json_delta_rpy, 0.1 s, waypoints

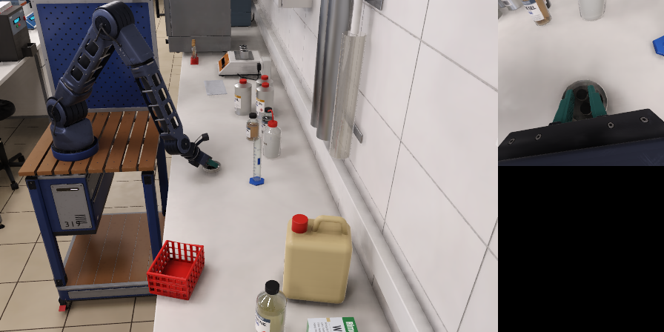R 327 532 854, -43 61 -67, 81 58 0, 27. Camera 2017 523 1843, -86 8 -51, 9 100 1

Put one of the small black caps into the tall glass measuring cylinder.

{"arm": {"position": {"x": 0.0, "y": 0.0, "z": 0.2}, "rotation": {"roll": -0.3, "pitch": -0.2, "yaw": 0.7}}}
